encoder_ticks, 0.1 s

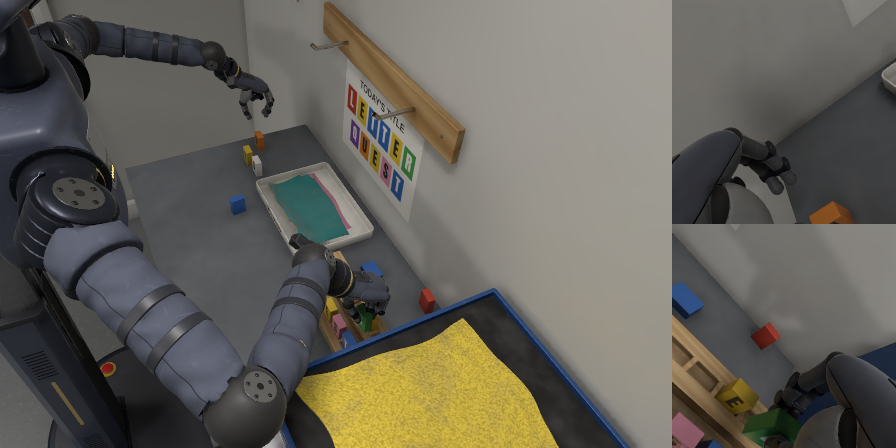R joints 59 63 -86 116 27 -61 61, 503 -279 137, 3 -16 -99, 99 12 1, 13, tips 15 32 124, 23 60 126, 6 60 125, -10 42 56, -22 42 51. L joints 17 71 -33 92 56 -41 24, 522 475 121, 0 0 -100, -100 -5 0, 32, tips 15 -23 124, 24 -71 125, 6 -71 126, -10 -40 66, -21 -39 59. Torso joints 745. Base. Camera 179 -794 1011, 30 63 -72, 92 -40 4
2716,2765,1066,3371,2357,1360,2746,13,15,32,124,23,60,126,6,60,125,-10,42,56,-22,42,51,2238,2854,1673,3098,2685,1581,2321,32,15,-23,124,24,-71,125,6,-71,126,-10,-40,66,-21,-39,59,745,0,0,2048

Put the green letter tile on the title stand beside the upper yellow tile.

2717,2738,1079,3305,2369,1357,2755,0,17,46,120,22,52,123,6,55,123,-11,42,57,-21,42,51,2238,2854,1673,3098,2685,1581,2320,32,15,-23,124,24,-71,125,6,-71,126,-10,-40,65,-21,-39,59,745,0,0,2048
